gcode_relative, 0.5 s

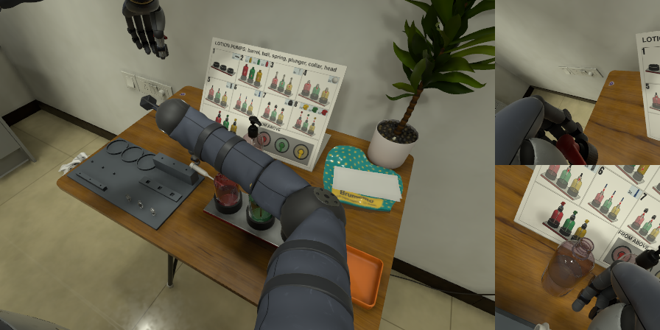R 575 116 93, -5 16 -99, 97 -22 -8, 14, tips 15 26 124, 15 67 125, 7 44 74, -10 40 66, -21 39 59. L 652 234 331, 0 0 -100, -71 -70 0, 20, tips 16 -28 124, 22 -65 126, 4 -62 125, -13 -57 121, -28 -60 109. Base. Camera 136 -197 604, 64 27 -72, 37 -93 -1

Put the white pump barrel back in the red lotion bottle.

T1 G91 G1 X-11.8 Y9.7 Z-16.8 A1.3 B-1.1 C7.2 S14.2
T2 G91 G1 X0.0 Y0.0 Z0.0 A0.0 B0.0 C0.0 S5.7
